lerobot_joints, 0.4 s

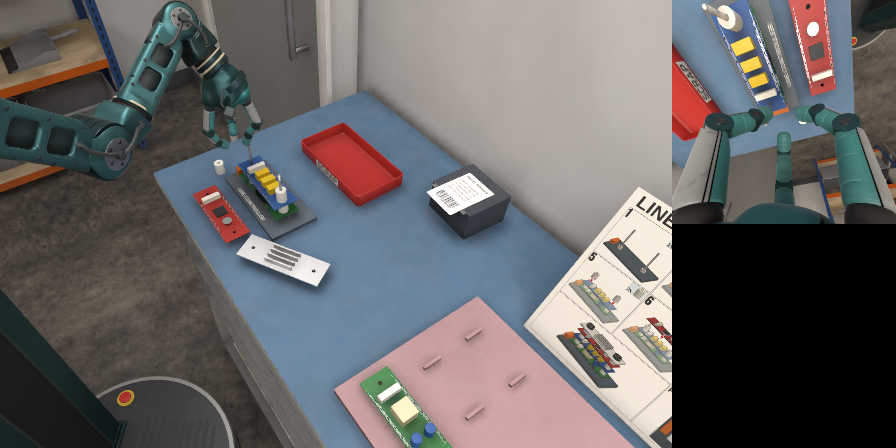R joints -69 36 80 -41 -105 -112, 322 429 151, 0 1 -100, -97 24 0, 32, tips 0 -24 152, 21 12 152, -21 12 153. Torso joints 782. Base. Camera 556 -391 790, -2 67 -74, 100 2 -1
{"j1.pos": -68.7, "j2.pos": 35.5, "j3.pos": 80.4, "j4.pos": -41.2, "j5.pos": -105.0, "j6.pos": -112.2, "grip.pos": 21, "thumb_x.pos": 0.0, "thumb_y.pos": -23.7, "thumb_z.pos": 152.1, "index_x.pos": 21.0, "index_y.pos": 12.1, "index_z.pos": 151.9, "middle_x.pos": -21.1, "middle_y.pos": 12.2, "middle_z.pos": 152.7, "t1.pos": 781.9, "forward.pos": 0.0, "left.pos": 0.0, "turn_left.pos": 0.0}

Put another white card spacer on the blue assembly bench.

{"j1.pos": -58.1, "j2.pos": 35.0, "j3.pos": 81.5, "j4.pos": -42.6, "j5.pos": -109.1, "j6.pos": -108.6, "grip.pos": 21, "thumb_x.pos": 0.0, "thumb_y.pos": -23.6, "thumb_z.pos": 152.1, "index_x.pos": 20.6, "index_y.pos": 11.9, "index_z.pos": 151.9, "middle_x.pos": -20.8, "middle_y.pos": 12.5, "middle_z.pos": 152.7, "t1.pos": 781.9, "forward.pos": 0.0, "left.pos": 0.0, "turn_left.pos": 0.0}
